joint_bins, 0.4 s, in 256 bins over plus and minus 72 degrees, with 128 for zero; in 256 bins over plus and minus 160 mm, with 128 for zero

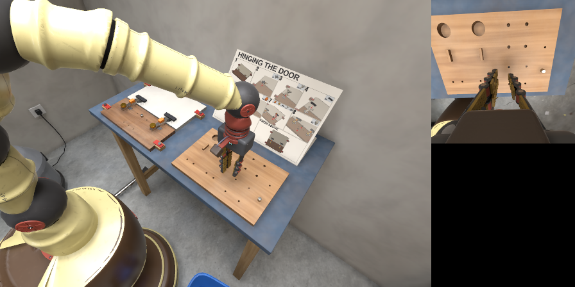R joints 34 3 26 94 1 58 -34, 471 -289 67, 0 1 -100, 0 -100 -1, 26. Torso joints 58. Base. Camera 127 -486 642, 52 40 -76, 63 -78 2

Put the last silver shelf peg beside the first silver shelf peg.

140 141 125 114 128 132 116 49 128 128 128 128
